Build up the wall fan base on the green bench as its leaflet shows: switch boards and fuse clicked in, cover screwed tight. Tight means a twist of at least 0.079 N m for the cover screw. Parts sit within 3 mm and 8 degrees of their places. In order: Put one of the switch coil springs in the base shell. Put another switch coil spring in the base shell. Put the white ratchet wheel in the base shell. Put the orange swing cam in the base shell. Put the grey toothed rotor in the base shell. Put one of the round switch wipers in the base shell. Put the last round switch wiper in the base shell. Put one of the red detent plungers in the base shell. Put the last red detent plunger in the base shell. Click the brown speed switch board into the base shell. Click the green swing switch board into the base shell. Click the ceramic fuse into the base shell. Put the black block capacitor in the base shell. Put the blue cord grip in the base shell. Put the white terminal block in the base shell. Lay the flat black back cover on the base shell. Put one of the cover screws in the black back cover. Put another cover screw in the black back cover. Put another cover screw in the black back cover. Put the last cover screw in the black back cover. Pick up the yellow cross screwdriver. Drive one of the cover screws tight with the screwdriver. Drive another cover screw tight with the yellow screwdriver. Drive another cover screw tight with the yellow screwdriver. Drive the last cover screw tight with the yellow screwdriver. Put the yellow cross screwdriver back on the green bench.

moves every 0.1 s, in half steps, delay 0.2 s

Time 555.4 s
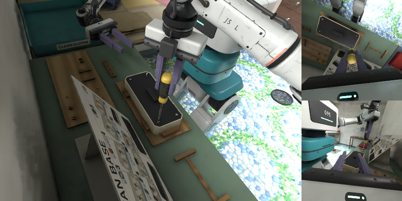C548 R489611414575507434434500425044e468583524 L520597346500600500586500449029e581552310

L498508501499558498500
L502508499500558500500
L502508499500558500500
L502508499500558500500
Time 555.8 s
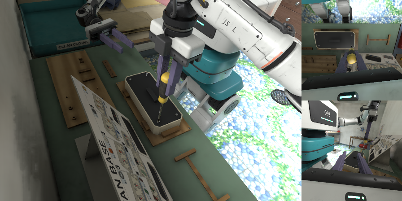C548 R489611414575507434434500425044e468583524 L520597346500600499557499418029e580554309

L498508501499558498500
L498504501499542498500
L500498497502516499500
L499498498502498499500
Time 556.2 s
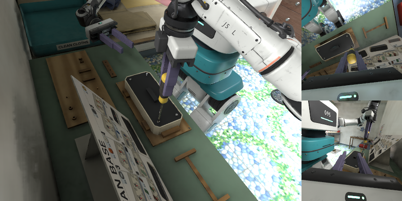C548 R489611414575507434434500425044e468583524 L520597346499600499516499401029e579557309

L500498500500492500500
L501496502498492501500
L500496500500496500500
L500494500
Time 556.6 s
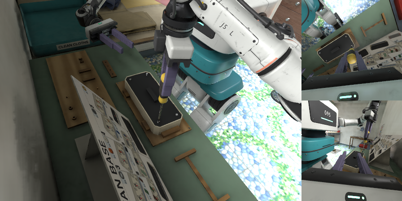C548 R489611414575507434434500425044e468583524 L519597346500600500512500401029e578557309

L500496500
L500496500
hold
hold
